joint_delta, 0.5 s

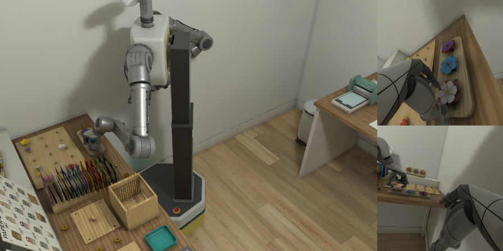R joints -55 37 -25 134 106 -5 -76, 162 -140 58, 32 54 -78, 87 16 47, 104, tips 9 -10 133, 25 112 135, 6 113 135, -11 113 131. L joints -9 51 -52 126 -8 -51 39, 364 237 25, 8 11 -99, -87 50 -1, 25, tips 15 -22 122, 17 -80 124, 7 -47 80, -11 -44 71. Torso joints 868. Base. Camera -226 1709 1349, 3 -79 -62, -100 -4 0

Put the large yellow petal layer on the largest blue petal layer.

R501500499500500501500500t500500500i500500500m500500500r500500500 L542522497529549476487499t500500500i500500500m500500500r500500500 B500500500
